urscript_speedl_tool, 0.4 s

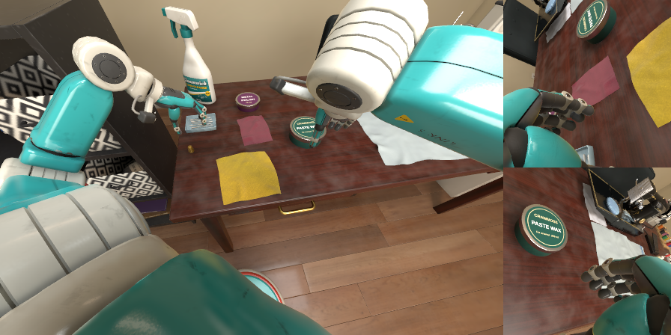R 117 197 214, -3 100 3, 60 -1 80, 48, tips 10 4 83, 14 61 83, 3 62 83, -8 62 80, -19 63 71. L -135 249 292, 0 100 0, -82 0 -58, 48, tips 10 -4 83, 14 -60 84, 3 -63 83, -8 -62 80, -19 -63 70. Camera 1137, 0 81 58, 100 0 0

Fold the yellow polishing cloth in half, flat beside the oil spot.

speedl(in_tool([0.081, -0.087, 0.124, -0.01, 0.10, 0.08]), a=5) # right
rq_move(87) # right
set_thumb([0.000, 0.012, 0.000]) # right
set_index([0.000, -0.016, 0.001]) # right
set_middle([0.000, -0.015, 0.000]) # right
set_ring([0.000, -0.016, 0.000]) # right
set_little([0.000, -0.014, 0.004]) # right
speedl(in_tool([0.027, -0.062, 0.051, -0.01, 0.01, 0.65]), a=5) # left
rq_move(93) # left
set_thumb([0.000, -0.021, -0.001]) # left
set_index([0.000, 0.016, 0.001]) # left
set_middle([0.000, 0.010, 0.001]) # left
set_ring([0.000, 0.016, 0.000]) # left
set_little([0.000, 0.012, 0.003]) # left
